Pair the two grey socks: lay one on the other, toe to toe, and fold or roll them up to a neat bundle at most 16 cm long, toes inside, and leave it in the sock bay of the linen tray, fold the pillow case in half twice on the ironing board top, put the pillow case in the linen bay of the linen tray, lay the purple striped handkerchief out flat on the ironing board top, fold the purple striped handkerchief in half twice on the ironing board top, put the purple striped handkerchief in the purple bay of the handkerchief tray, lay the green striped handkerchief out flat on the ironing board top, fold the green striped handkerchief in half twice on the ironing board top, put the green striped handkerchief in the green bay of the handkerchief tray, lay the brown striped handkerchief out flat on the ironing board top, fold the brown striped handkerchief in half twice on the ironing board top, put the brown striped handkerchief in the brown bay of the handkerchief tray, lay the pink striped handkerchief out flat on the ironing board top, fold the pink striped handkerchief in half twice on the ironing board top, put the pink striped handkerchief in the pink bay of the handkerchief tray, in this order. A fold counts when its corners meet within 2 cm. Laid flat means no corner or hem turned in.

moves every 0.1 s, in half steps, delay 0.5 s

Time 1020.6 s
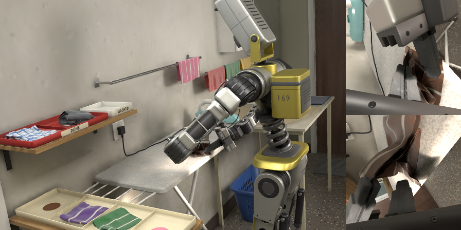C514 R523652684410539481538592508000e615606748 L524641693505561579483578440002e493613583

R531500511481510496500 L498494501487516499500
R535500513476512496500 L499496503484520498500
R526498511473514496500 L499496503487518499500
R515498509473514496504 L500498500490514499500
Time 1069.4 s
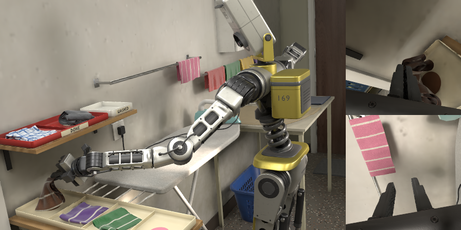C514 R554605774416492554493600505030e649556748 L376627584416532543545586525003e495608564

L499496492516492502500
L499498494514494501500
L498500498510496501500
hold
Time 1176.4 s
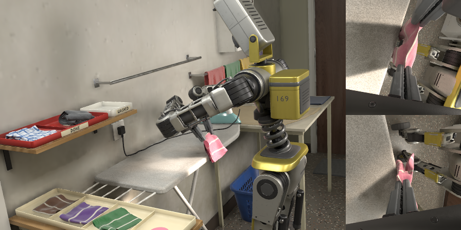C514 R531639704526589463582460459002e585593747 L520639685556583497577447465002e486597614

R473506506498488497500 L483506504497488492500
R473506506498486497500e462486482 L482506502497488492500
R473506503500486496500e460478483 L481508500497488492500
R473508503500488496500 L483510499497486492500e496500491
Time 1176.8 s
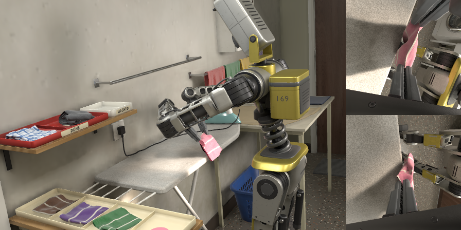C514 R525640706532587463583455466002e577593744 L515639686563578498575439473002e487598615

R474510505500486496500 L484510501498484494500
R476512504500484496500 L484508501498484494500
R475512502500486496500 L488508500498486494500
R479508501499490498500 L490508499497490495500
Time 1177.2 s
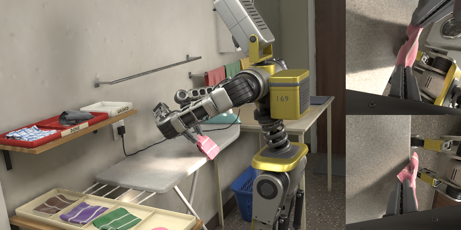C514 R519641707538586465584452475002e568590739 L511641686567574502573434481002e487599614

R488506500500492500500 L494508499498492497500
R496504500
R499502498500498500500
R500500500
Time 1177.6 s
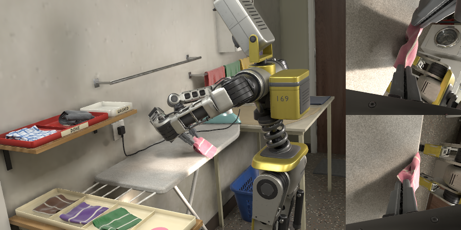C514 R513643707545584469584449485002e559589732 L508643686570571510571431491002e486600611

hold
R500500500 L498500501
R496502498500498500500 L497502499500498500500
R492504498500496500500 L494504499499496498500
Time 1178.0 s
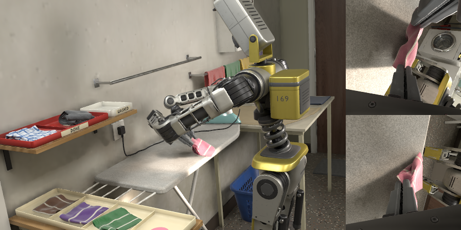C514 R511644707546584471585449488002e557589730 L507644686571570511571429494002e486601610

R487504499499494503500 L491508494501494497500
R486504497500494504500 L490508492501492497500
R484506494500494504500 L489508490499492498500
R481506493500492504500 L488510489499492498500
R483508492500492504500 L490512488499492498500
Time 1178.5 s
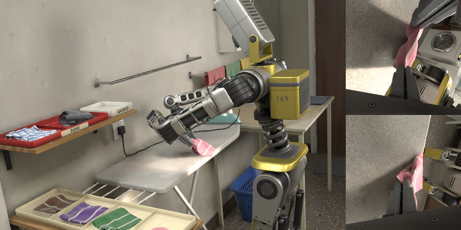C514 R511645707547584471585449489002e556589729 L507644686571570512571429495002e486601610

R484508489502492506500 L493512485500494500500
R486510490502492506500 L493510485500494500500
R488510489500494504500 L491510487500492500500
R488510489499494506500 L490510488500492500500
